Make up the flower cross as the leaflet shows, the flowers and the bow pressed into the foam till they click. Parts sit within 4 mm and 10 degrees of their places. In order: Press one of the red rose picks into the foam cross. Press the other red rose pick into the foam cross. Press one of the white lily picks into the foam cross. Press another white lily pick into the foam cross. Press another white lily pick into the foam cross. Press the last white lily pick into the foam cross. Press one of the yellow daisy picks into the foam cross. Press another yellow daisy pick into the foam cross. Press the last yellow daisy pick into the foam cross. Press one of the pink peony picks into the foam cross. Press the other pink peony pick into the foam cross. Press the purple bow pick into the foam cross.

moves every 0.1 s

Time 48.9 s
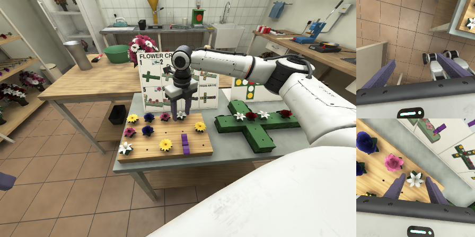C546 R504605350502600502583497556062e575539325 L400566257499600502591500542128e371524194 E474546

hold
hold
R500500500500500500460
R500500500500500500460
R500500500500500500460
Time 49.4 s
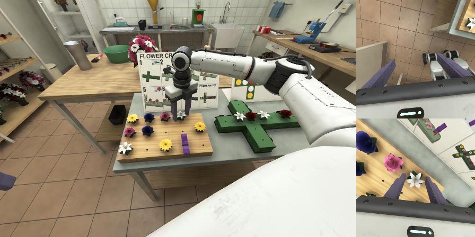C546 R504605350502600502583497556050e575539325 L400566257499600502591500542128e371524194 E474546

R500500500500500500460
R500500500500500500490
R500500500500500500490
R500494500500500500490
R500483500
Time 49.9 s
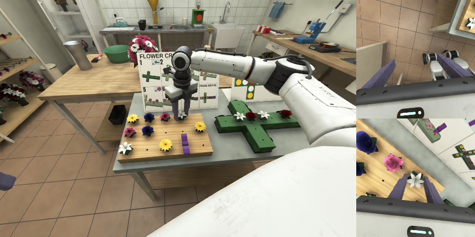C546 R504604350502600502583497556048e575539325 L400566257499600502591500542128e371524194 E474546

R501470500
R503461500e499481500
R510458501e505479498
R522459502
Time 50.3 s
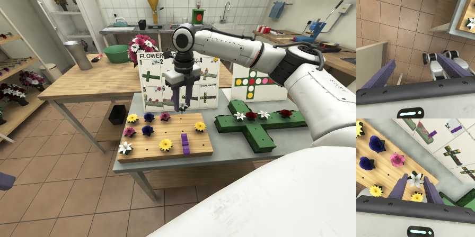C546 R506588351501600503583497556048e576531325 L400565257499600502591500542128e371524194 E474546

R535467504
R544478507
R549489508
R550496508
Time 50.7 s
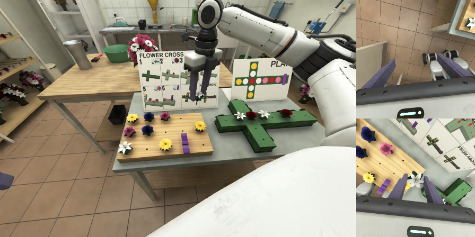C546 R524577353501600503583498556048e589528320 L400565257499600502591500542128e371524194 E474546

R551500507
R553501507e533501480
R552501507
R551501507
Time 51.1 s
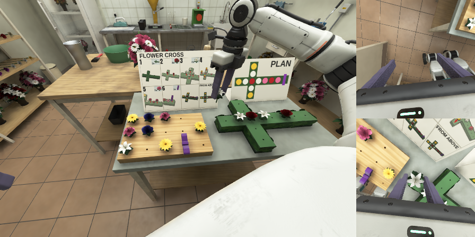C546 R547577356501600502583498556048e604530311 L400565257499600502591500542128e371524194 E474546

R551501507
R551501507
R551502507
R550504507
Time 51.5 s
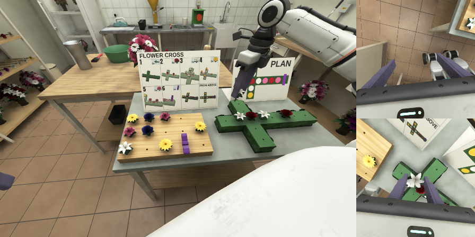C546 R570578359501600502583498556048e614532302 L400565257499600502591500542128e371524194 E474546

R544513505
R533527503
R520533502
R509529501
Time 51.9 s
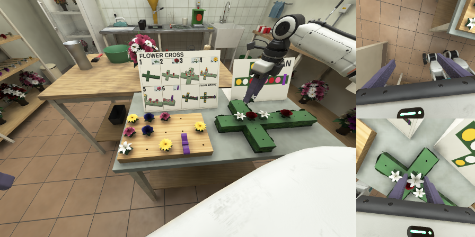C546 R585588361501600502583498556048e619534295 L400565257499600502591500542128e371524194 E474546

R502519500
R500508500
hold
hold
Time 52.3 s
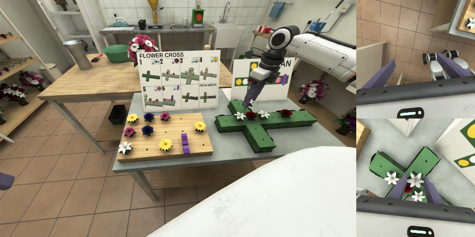C546 R585593361502600502583497556048e620535294 L400565257499600502591500542128e371524194 E474546

R500502500
R500505501
R500508501
R500509501
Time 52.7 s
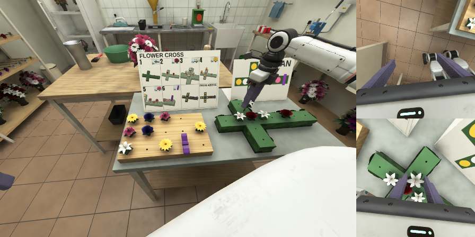C546 R585595361502600502583497556048e620535294 L400565257499600502591500542128e371524194 E474546

R500512501
R500515501
R500516501
R500515501
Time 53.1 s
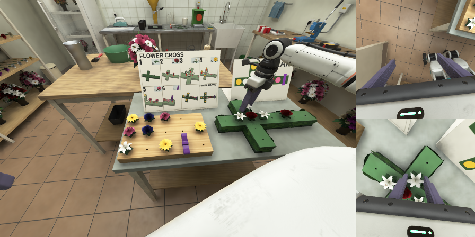C546 R585602361502600502583498556048e620536294 L400565257499600502591500542128e371524194 E474546

R500509501
hold
hold
R500504501501500500514
hold
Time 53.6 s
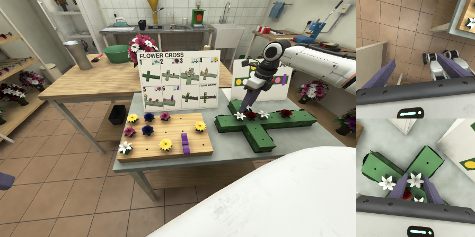C546 R585602361501600502583498556048e621536294 L400565257499600502591500542128e371524194 E474546

hold
hold
hold
hold
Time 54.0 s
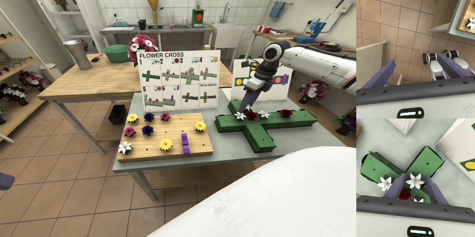C546 R585603361501600503583497556062e620536293 L400565257499600502591500542128e371524194 E474546

R501497500
R501486501
R499474501
R495463498
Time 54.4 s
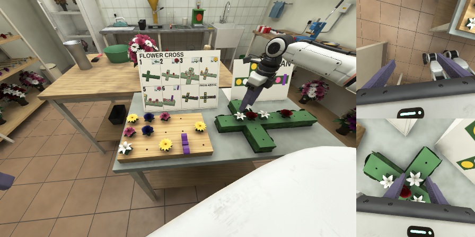C546 R585597362501600503583497556062e620536294 L400565257499600502591500542128e371524194 E474546

R488459495
R473469489499501500500e493493509
R459483483e491494510
R452493480500501499500e489496513
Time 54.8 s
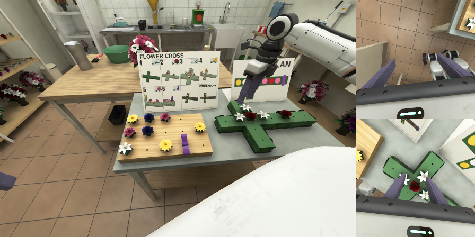C546 R574585357501600503583497555062e618534297 L400566257499600502591500542128e371524194 E474546

R450497479e487498515
R449499480499502501500e485498517
R450501480499502501500e481497519
R450501479
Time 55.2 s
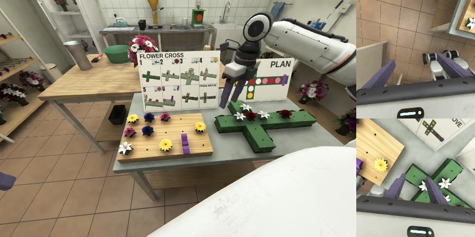C546 R552584348502600503585497553062e611532305 L400566257499600502591500542128e371524194 E474546

R450500478500501501500
R450501479499502501500
R450501480
R450501481500501501500e466494521
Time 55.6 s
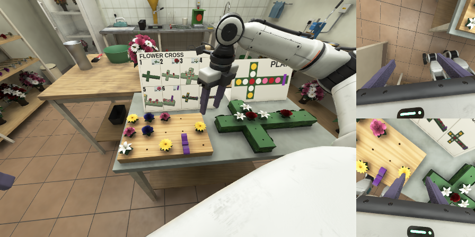C546 R530584339502600502586497552062e599531314 L400565257499600502591500542128e371524194 E474546

R451500481500502501500
R451500479
R450501479500501500500
R450500478500502500500
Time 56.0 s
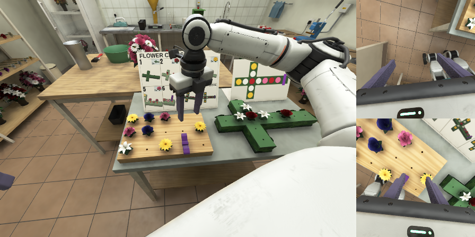C546 R508584330503600503587496550062e581529323 L400565257499600502591500542128e371524194 E474546

R450500478e454494511
R451500479500501501500e454494507
R451500479500501501500e453495504
R451501479500501501500e452497501
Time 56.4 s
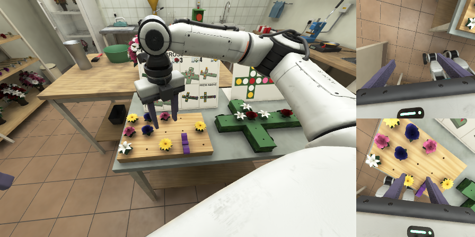C546 R487583321503600503588496547062e560526326 L400565257499600502591500542128e371524194 E474546

R450501479500502501500e452497498
R450502480e451498494
R450503480500501501500e451498490
R453509480
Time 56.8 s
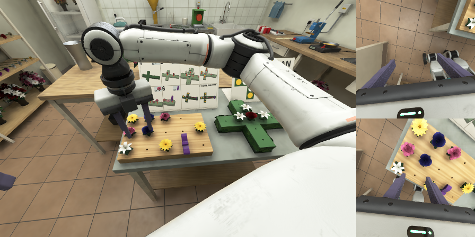C546 R465585312503600502589496545062e537525324 L400565257499600501591500542128e371524194 E474546

R458515482500501501500
R472520488
R485520495
R494513499
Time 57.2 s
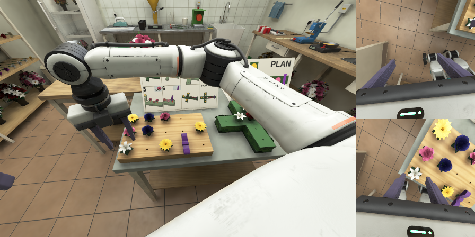C546 R452593306503600502589497544062e524529320 L400565257499600502591500542128e371524194 E474546

hold
hold
hold
R500508501
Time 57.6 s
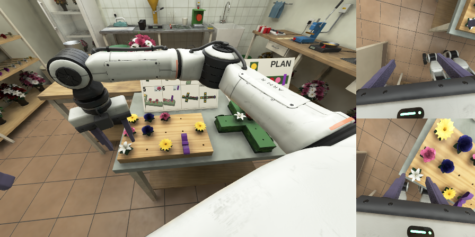C546 R451594306502600502589497545062e524530320 L400565257499600502591500542128e371524194 E474546

R500517502
R500521502
R500519501
R500515500
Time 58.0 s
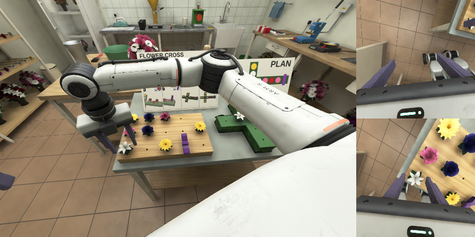C546 R451602307502600502589497545062e524534320 L400565257499600502591500542128e371524194 E474546

R500510501
hold
R500501500
hold
hold
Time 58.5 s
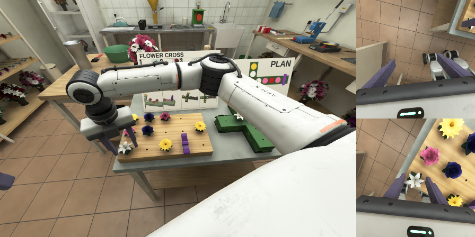C546 R451604307502600502589497545062e524536320 L400565257499600502591500542128e371524194 E474546

R500500500500500500460
R500500500500500500460
R500500500500500500460
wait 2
R500500500500500500460
R500500500500500500490
R500500500500500500490
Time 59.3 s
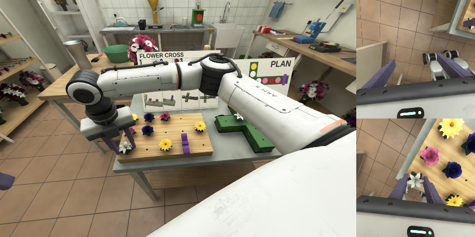C546 R451604307502600502589497545047e524536320 L400565257499600502591500542128e371524194 E474546

R500494500500500500490
R501482500e501487500
R502470500
R503462501
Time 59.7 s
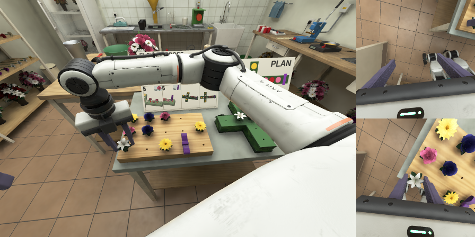C546 R451596307502600502589497545047e525531320 L400565257499600502591500542128e371524194 E474546

R510458502
R522458503
R534466505
R543479507e539489511
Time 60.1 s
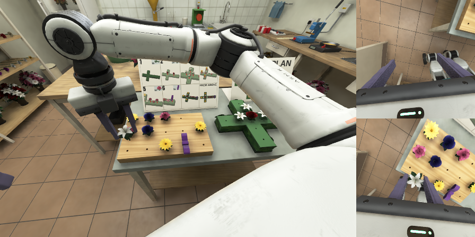C546 R460579308501600503589498545047e533523322 L400565257499600502591500542128e371524194 E474546

R548490509
R551497509
R552501509
R553501510
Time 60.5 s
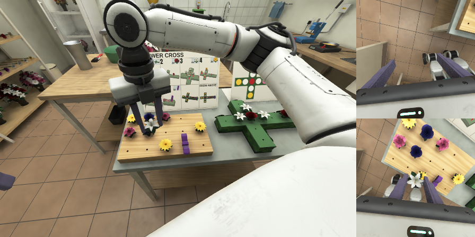C546 R482577312501600503589498545047e554523326 L400565257499600502591500542128e371524194 E474546

R552501510
R552501510
R552500510e552503490
R553500510
